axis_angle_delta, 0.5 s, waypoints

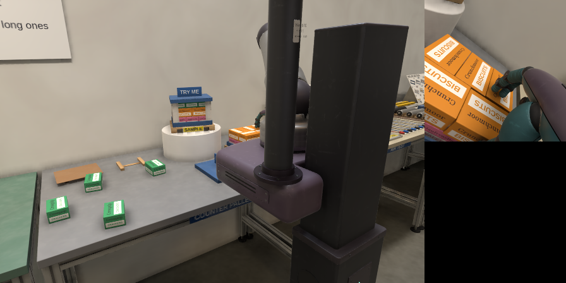R 591 -392 938, 26 0 -97, 97 -1 26, 75, tips 15 2 124, 24 92 126, 6 91 125, -10 40 66, -21 39 60. Base. Camera -392 490 1275, 82 -49 -29, -52 -86 -3

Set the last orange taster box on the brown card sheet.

position: 0.1 0.0 0.1; gripper: 7.4; thumb: 0.0 0.0 0.0; index: 0.0 0.0 0.0; middle: 0.0 0.0 0.0; ring: 0.0 0.0 -0.1; little: 0.0 0.0 0.0
base: 0.0 0.0 0.0
